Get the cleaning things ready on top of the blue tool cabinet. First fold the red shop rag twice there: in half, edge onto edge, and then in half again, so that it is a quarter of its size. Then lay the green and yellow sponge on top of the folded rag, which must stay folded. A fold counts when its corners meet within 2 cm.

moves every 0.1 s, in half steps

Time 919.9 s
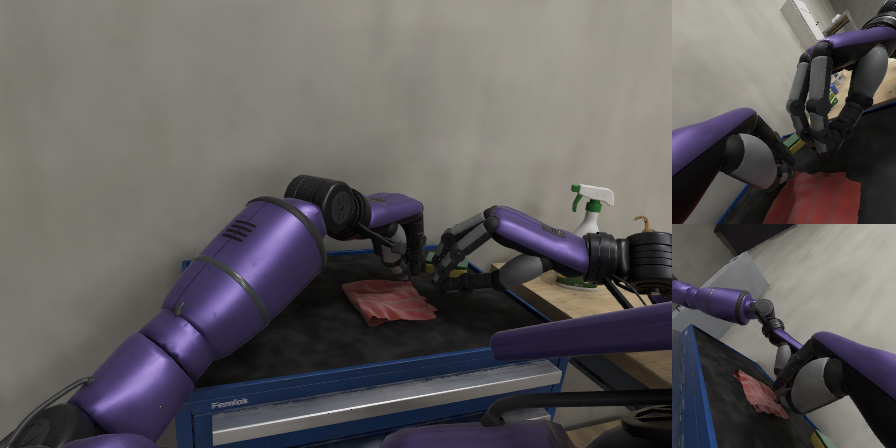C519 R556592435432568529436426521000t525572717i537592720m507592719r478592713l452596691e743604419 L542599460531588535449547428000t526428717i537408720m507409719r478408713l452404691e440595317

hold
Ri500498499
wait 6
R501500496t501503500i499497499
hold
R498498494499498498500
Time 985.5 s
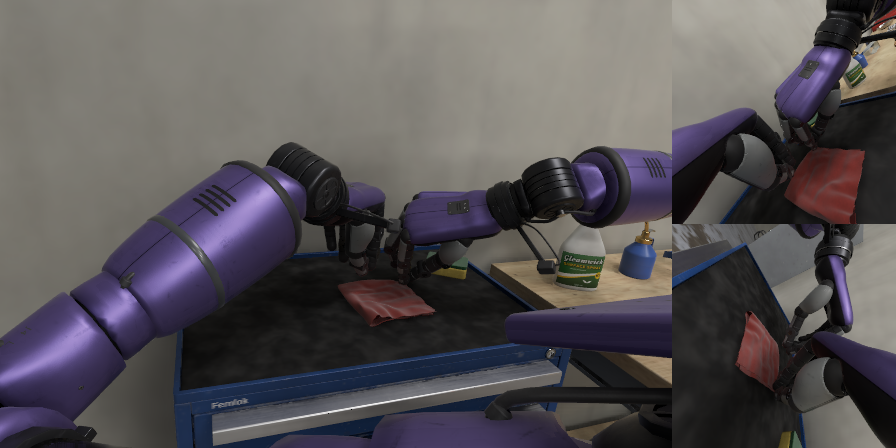C519 R544602463483585550402479503000t524576716i537591721m507590718r478588713l452592691e711539439 L518593452514593535466537414000t525427717i537408720m507409719r478408713l452405691e427577304

R503482497
R503480497
R504486499
hold
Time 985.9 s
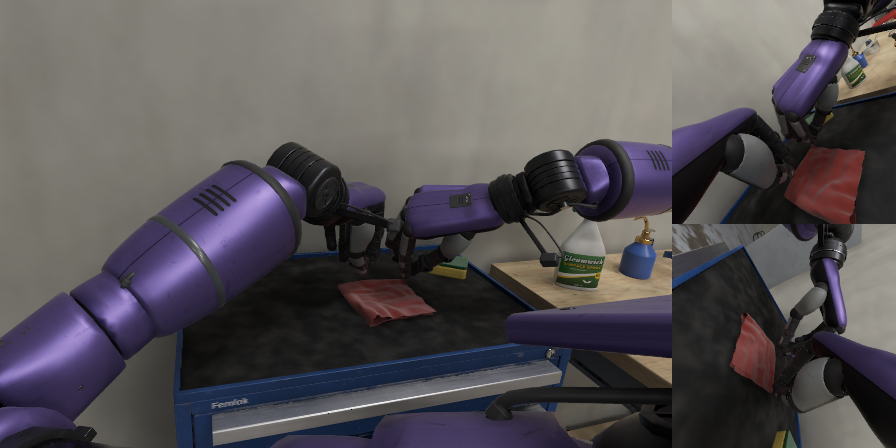C519 R545599463483585550402479503000t524576716i537591721m507590718r478588713l452592691e711537439 L518593452514593535466537414000t525427717i537408720m507409719r478408713l452405691e427576304

hold
Rt503504499i499496497m501500500r500504500l500504500
Rt502501499i500498498m500501500
Rt502499500i500499499
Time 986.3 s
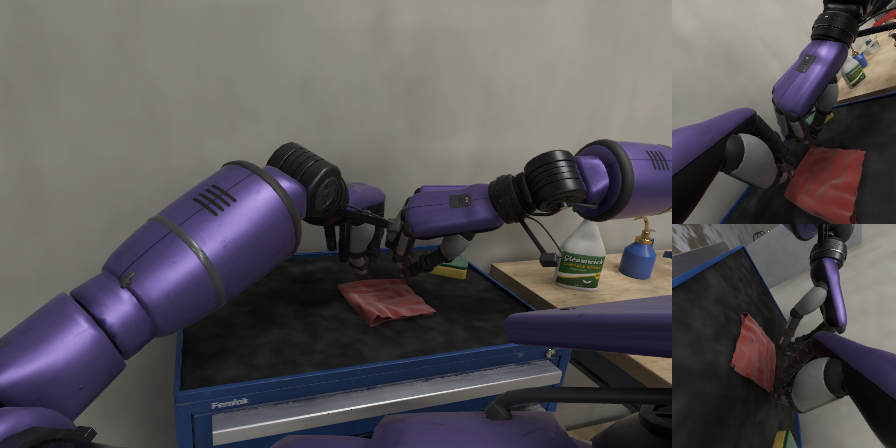C519 R545600464483585550402479503000t524575716i537593720m507591719r478591713l452595691e711537439 L518593452514593535466537414000t525427717i537408720m507409719r478408713l452405691e427577304

Rt501499500i500498499
Rt501499500
R501494497496500506500t501497500i500501499m500502500r500502500l500502500 L501500497504504499500
R503492501491500510500t501493500i500505500m500505500r500505500l500505500 L499502496505510496500
R506490504486500514500t501491501i500507501m500506501r500506500l500506500 L497506497508514493500
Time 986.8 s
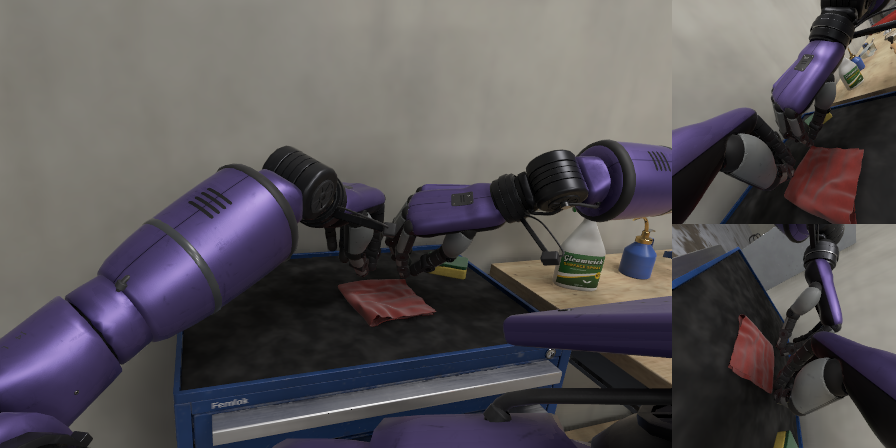C519 R545599463481585549403477503000t525572716i537593719m507592719r478593713l452597691e713539439 L518593452515592536464539415000t525427717i537408720m507409719r478408713l452405691e426577302

R506490504483498517500i500505501m500505501r500505500l500505500 L495506498509516490500
R506492504482500519500i500502500 L494508496511516490500
R506496504480500520500 L495508498511516490500
R506498504482500519500 L495510498509514490500
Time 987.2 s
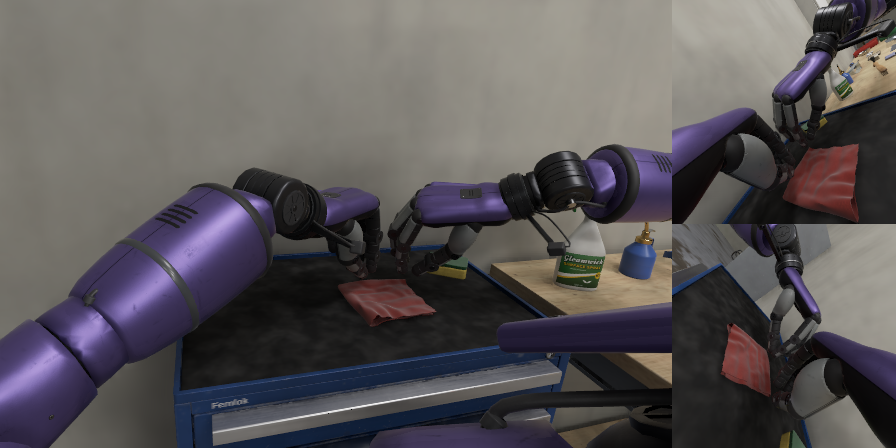C519 R545598464470588537406466507007t525565717i537599720m507598720r478599713l452602691e721545439 L517595452525588540456547423000t525427717i537408720m507409719r478408713l452405691e425579295

R506498504482500519500t501500501 L496508499509514490500
R508500504482500519500t501501501i499499500 L496508499509516490500
R507502502482500519500 L495508498509516490500
R505508502484498521500t500501500 L495512498507516489500
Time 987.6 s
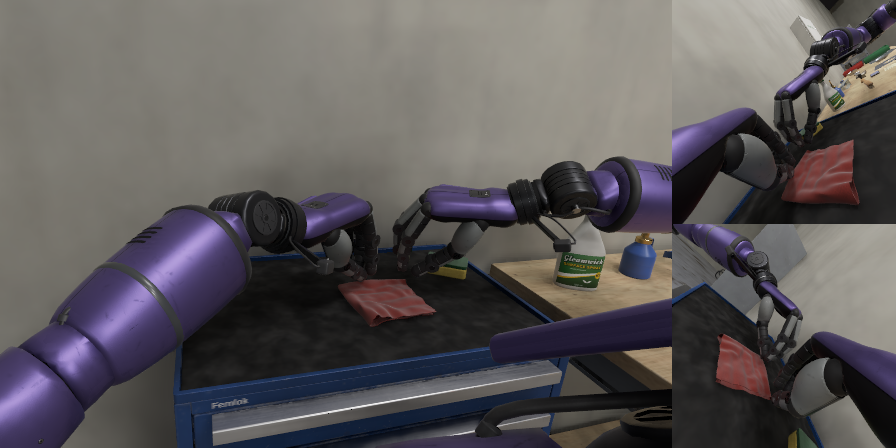C519 R545597465456587524413453512007t526565718i537598720m507598720r478599713l452603691e729553438 L517597452537583543450556434000t525427717i537408720m507409719r478408713l452405691e426584292

R505514502486496520500e519522495 L496510499507514489500
R505516502487496517500e514504497 L498508501505512492500
R504510501488498515500e508494499 L500506500504510494500
R503510497493498509500e496492501 L499502498503506497500
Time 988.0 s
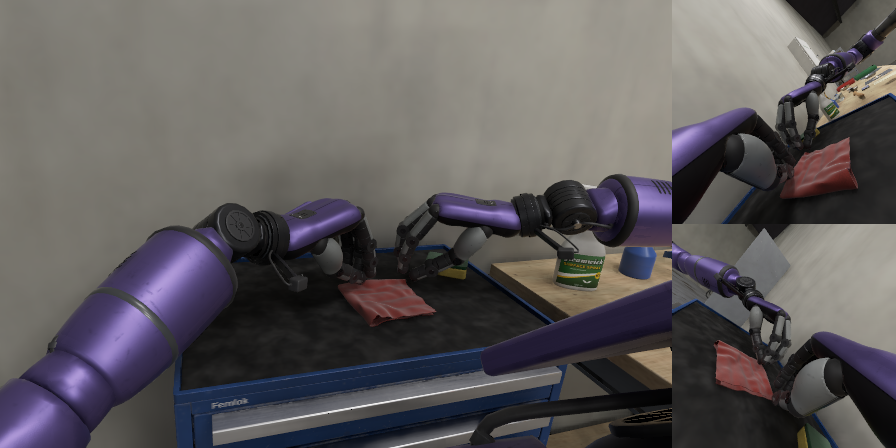C519 R545600465444582514419443515006t526566718i536598720m507598720r478599713l452603691e734557437 L517598453546578543448563443000t525427717i537408720m507409719r478408713l452405691e429591292

R503508497496500506500e494486502 L501502497501504497500
Re489482504
L501500497
L501498497500500500500
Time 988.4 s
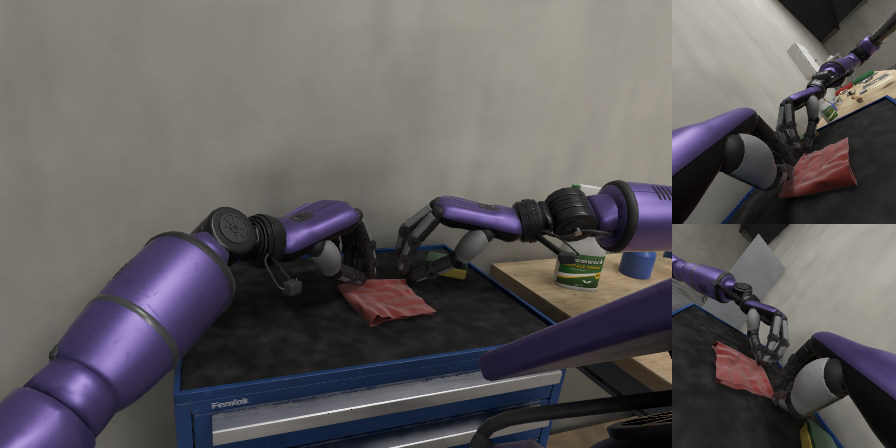C519 R546601465442580512421441516006t526566718i536598720m507598720r478599713l452603691e736557436 L517599453548577543447564444000t525427717i537408720m507409719r478408713l452405691e429593293

hold
hold
hold
hold
R499502492 L499498498
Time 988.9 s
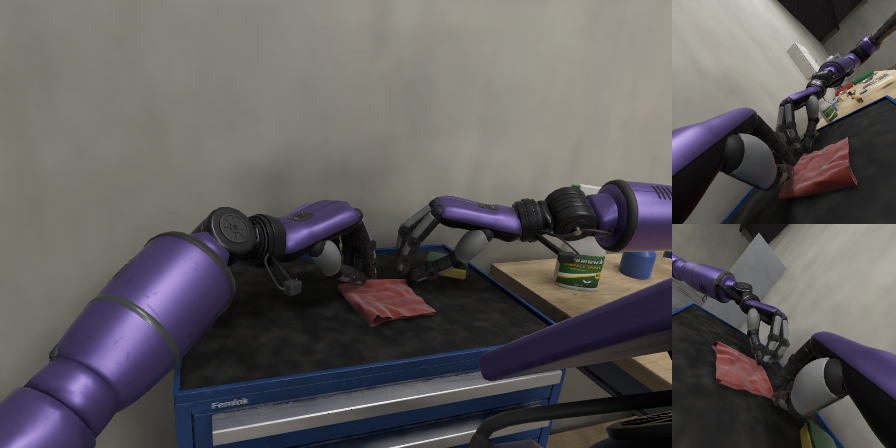C519 R546601465442581512421441516006t526566718i536598720m507598720r478599713l452603691e735557436 L517599453548577543447564444000t525427717i537408720m507409719r478408713l452405691e430593293

Lt502498500i499503499
hold
hold
L501500497
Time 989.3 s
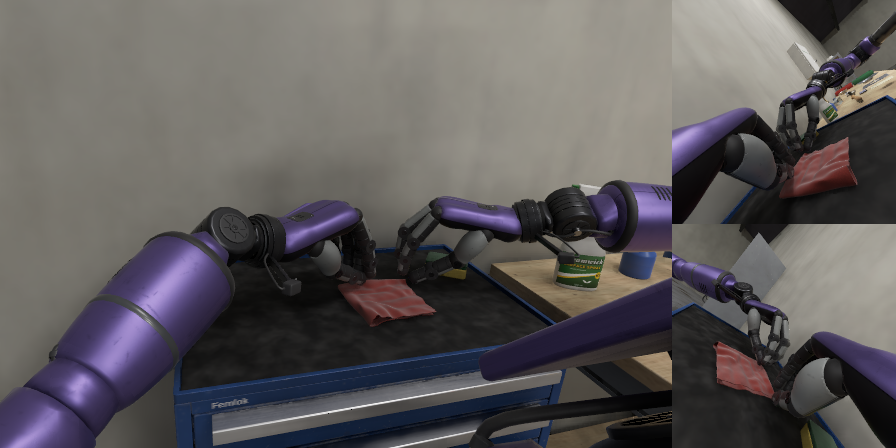C519 R546601465442581512421441516006t526566718i536598720m507598720r478599713l452603691e735557436 L517599453548577543447564444000t525427717i537408720m507409719r478408713l452405691e430593293

R501504491 L501504497t501499499i500502499
R500508489 L501510497
R500508489 L501512497
R501506491 L501508497
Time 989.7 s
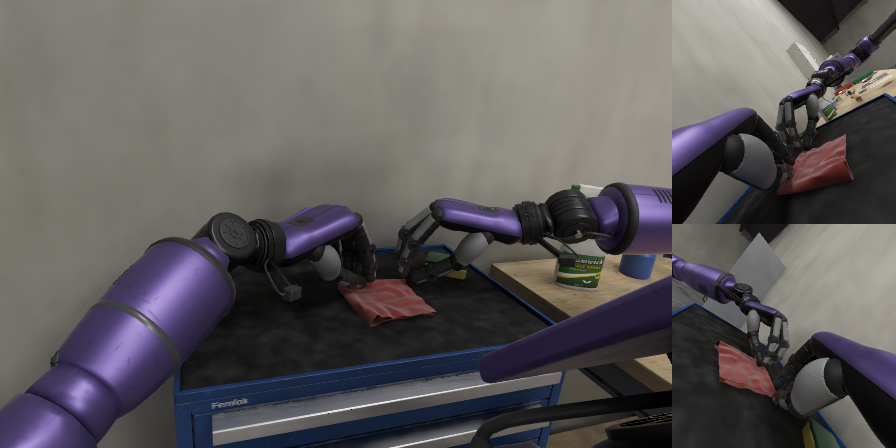C519 R546602464442581512421441516005t526567718i536598720m507598720r478599713l452603691e735558436 L517601453548576543447564444000t525427716i537408719m507409719r478408713l452405691e430594292

R499506492 L501504497t502495499i500506499m500503500r500504500l500504500
R495504491t501498500 L501502497t503486496i499510497m500505498
R492504490 L501502497t504477492i498515495m500507497
R490504491t501497501 Lt504477492
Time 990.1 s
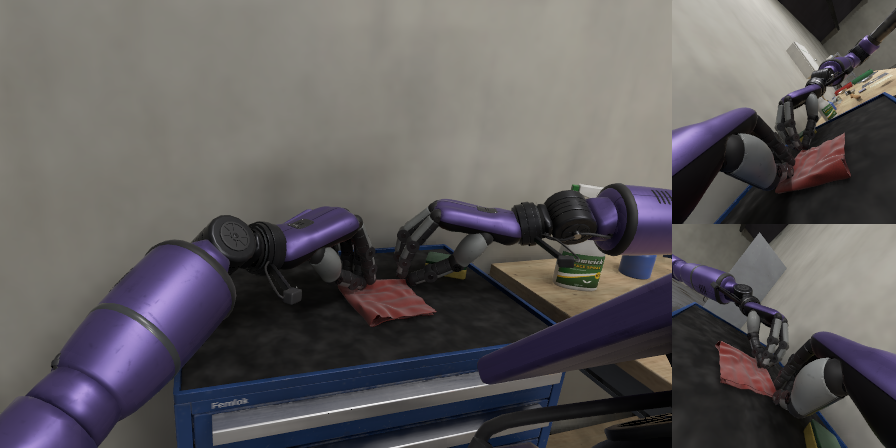C519 R545602464442581512421441516004t526568717i536598720m507598720r478599713l452603691e735559436 L517602453548576543447564444000t525425716i537409720m507411718r478412713l452408691e430595292

R490502491t501496501
R490502491 L499498498i499515494
R490504491t501495501
R491504493
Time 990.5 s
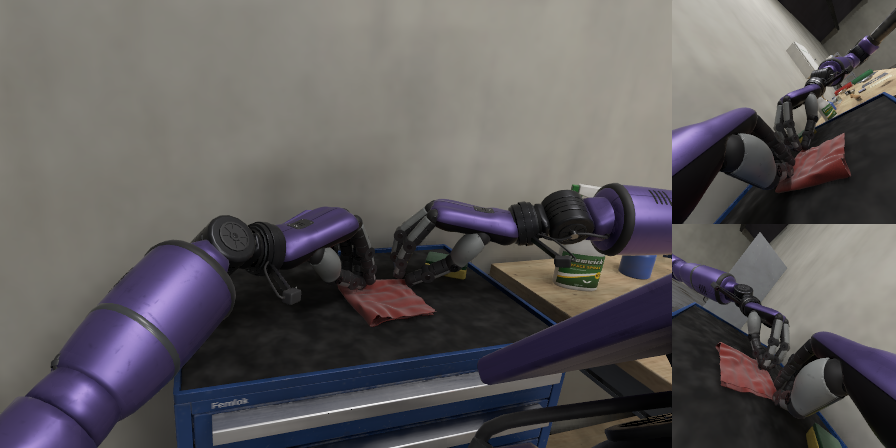C519 R543602463443581512421441516004t526567717i536598720m507598720r478599713l452603691e733559436 L517602453548576543447564444000t525425716i537409720m506411718r478412713l452408691e430595292

R491504493 L501498497
R491504493t501495502
R491504493
R493504492t501495502
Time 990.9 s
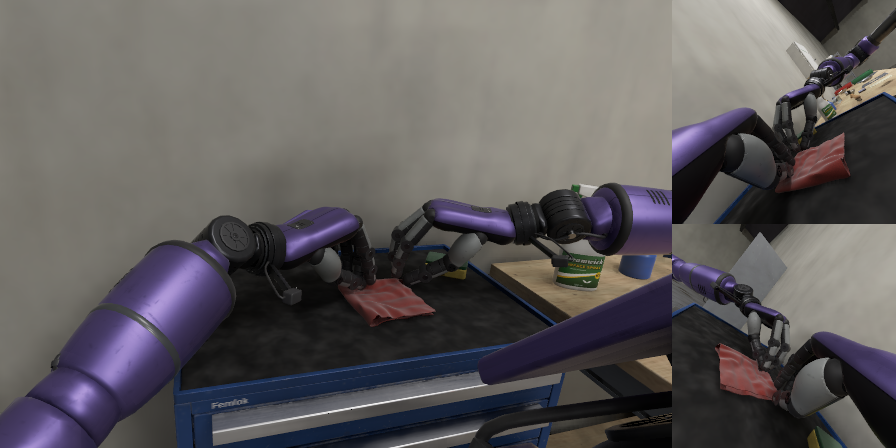C519 R542602463443581512421441516005t526567717i536598720m507598720r478599713l452603691e732560437 L517602453548577543447564444000t525425716i537409720m506411718r478412713l452408691e430595292

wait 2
Rt502495502
hold
Rt502494501
R495506493501500496500 L499494498
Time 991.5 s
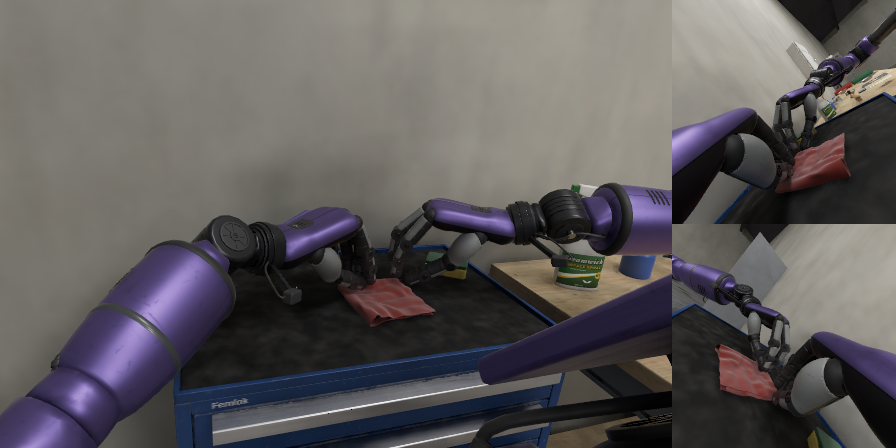C519 R542602463442581512421441516005t526566718i536598720m507598720r478599713l452603691e732560437 L517602453548577543447564444000t525425716i537409720m506411718r478412713l452408691e430595292

R493506492502502489500 L499488498
R488504491504506482500 L494486496
R488504490506508476500 L488490491
R486504490511508471500e435452509 L486496492e504502511
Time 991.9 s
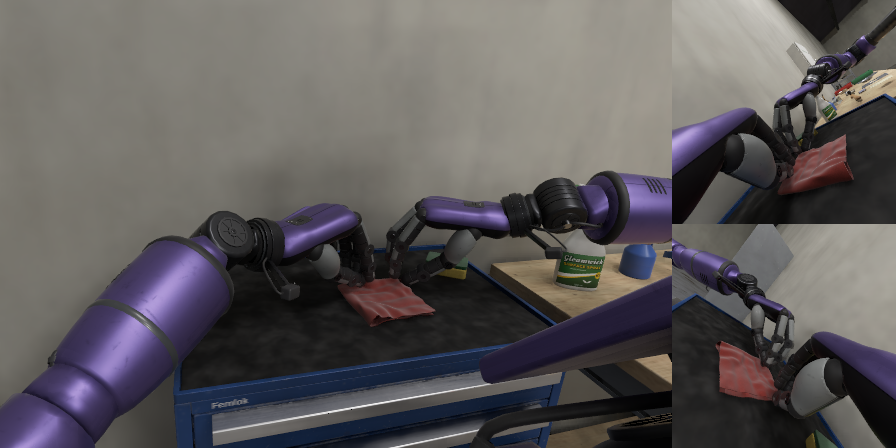C519 R541602463453587516415450518005t526566717i536598720m507598720r478599713l452603691e726553438 L516600452548577543447564444000t525425716i537409720m506411718r478412713l452409691e430594291

R486506490512506468500e424442508 L488500491
R486506490512506468500t501493502e421436505 L492502495t503487496i499509496m501502499r500496500l500496500
R488506491511506471500
R491506493509504473500 L500502500t504479492i498515494m501506497r500501500l500499500
